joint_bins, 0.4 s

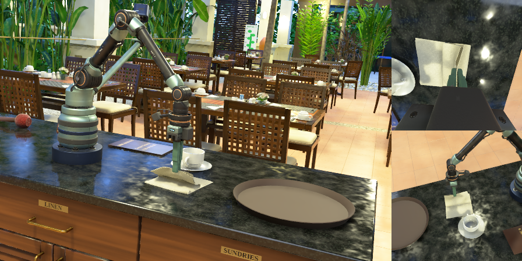R joints 10 34 103 43 -3, 423 -76 63, 0 0 -100, -13 -99 0, 3. Camera 968 -1354 492, -35 91 -21, 92 37 8

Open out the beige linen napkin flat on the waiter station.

162 135 117 132 94 20
